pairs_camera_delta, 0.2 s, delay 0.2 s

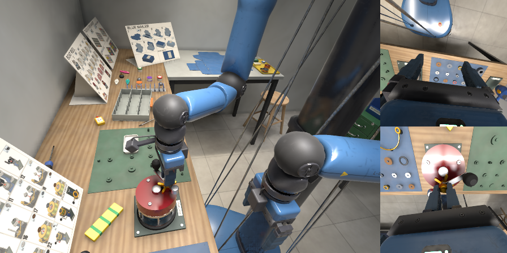R -62 143 580, -9 79 61, -37 -60 71, 19. L 160 221 481, -9 79 61, 21 61 -76, 94. Base. Camera 645, 9 -79 -61

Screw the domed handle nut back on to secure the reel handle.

R: position x=-1 y=+1 z=+0 rotation rx=-4.8 ry=+37.2 rz=+29.1 grip=-19 | L: position x=+0 y=+0 z=+0
